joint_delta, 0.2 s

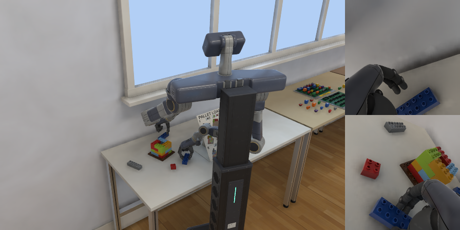R joints 3 -4 -49 91 8 -53 -19, 299 99 802, 0 0 -100, 48 88 0, 26, tips 15 25 124, 23 66 125, 7 66 126, -10 40 61, -21 39 55. L joints 20 54 -89 58 19 -72 95, 602 167 833, 0 0 -100, -77 -64 0, 52, tips 15 -13 125, 24 -80 125, 6 -80 125, -10 -40 66, -21 -39 60. Torso joints 675. Base. Camera -1215 609 1917, 86 -24 -46, -28 -96 -1

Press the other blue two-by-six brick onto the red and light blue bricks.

R500500500500500500500485t503533488i499485495m499483493r500500497l500501498 L500499500499499502501499t500500500i500500500m500500500l501500500 B500500500
